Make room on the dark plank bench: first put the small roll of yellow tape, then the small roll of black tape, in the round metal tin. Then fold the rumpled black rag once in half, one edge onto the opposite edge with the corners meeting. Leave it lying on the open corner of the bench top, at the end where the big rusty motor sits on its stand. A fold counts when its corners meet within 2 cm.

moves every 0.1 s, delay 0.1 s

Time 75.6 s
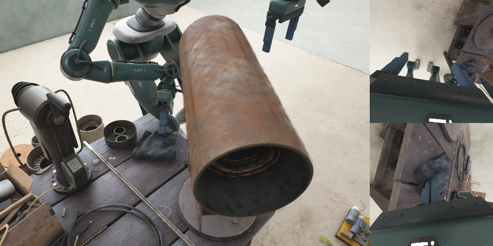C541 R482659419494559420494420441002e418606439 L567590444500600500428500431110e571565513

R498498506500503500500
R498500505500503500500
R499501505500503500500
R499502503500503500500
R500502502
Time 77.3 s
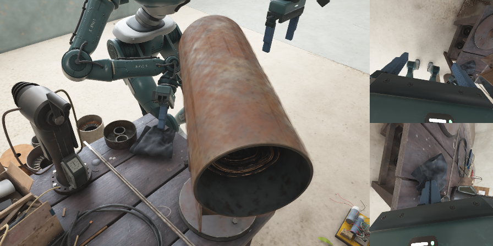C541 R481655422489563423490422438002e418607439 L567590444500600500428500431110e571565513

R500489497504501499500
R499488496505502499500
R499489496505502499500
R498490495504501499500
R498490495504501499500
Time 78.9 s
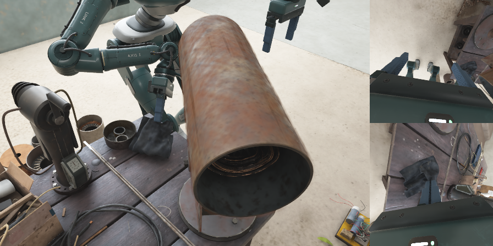C541 R479644417488575435485434427002e414598435 L567590444500600500428500431110e571565513

R501506505497502500500
R501506506497502501500
R502507506496502501500
R501508506496503501500
R501509506495503501500
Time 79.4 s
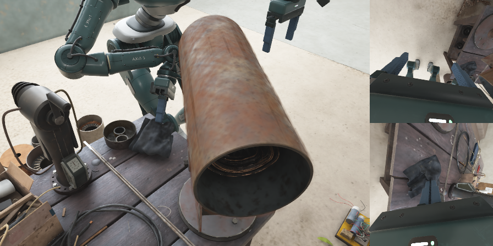C541 R480647420485571431483429431002e417602436 L567590444500600500428500431110e571565513

R502509507496503501500e512506499
R506509508497502500500e522490485
R503509506496502501500e530473473
R499509504496503502500e531471475
R497509502497503502500e529477482
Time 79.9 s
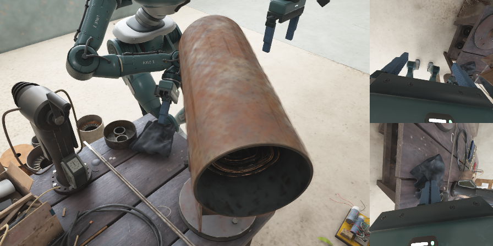C541 R481652423480564426482423439002e429597430 L567590444500600500428500431110e571565513

R499509503498502501500e524486489
R500508503497502501500e521491493
R500507503497502501500e517496497
R500506502498502501500e514497498
Re508498499
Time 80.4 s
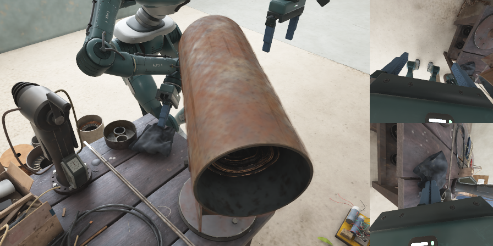C541 R481656425477560423481420443002e439593426 L567590444500600500428500431110e571565513

hold
R500500500
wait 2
R500501501
R500503502
R500504502
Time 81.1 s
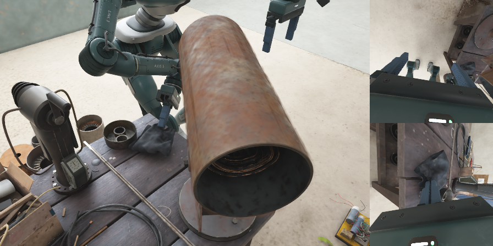C541 R481656425476560424481420443002e440593426 L567590444500600500428500431110e571565513

R500504501
hold
hold
hold
R500499499500500500514
R500498498500500500512
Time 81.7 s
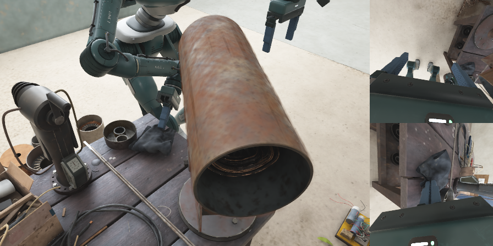C541 R481658425476560423481420443002e440594426 L567590444500600500428500431110e571565513

R500497498
R500497499
hold
hold
hold
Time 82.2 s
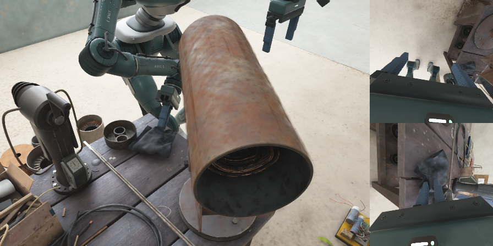C541 R481657425476560424481420443014e440593426 L567590444500600500428500431110e571565513

R500498501e504496498
R500497503e508494497
R502496505e513491496
R503496506e517489496
R504494507e520486496
R503493509e521485496
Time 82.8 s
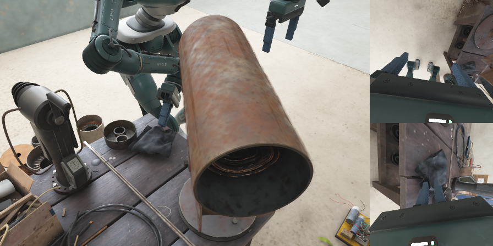C541 R481655426476560423481420443014e445589424 L567590444500600500428500431110e571565513

R503492510e521486497
R503492510e521486498
R504492511e522487500
R503492510e520487500
R502495506e514492501
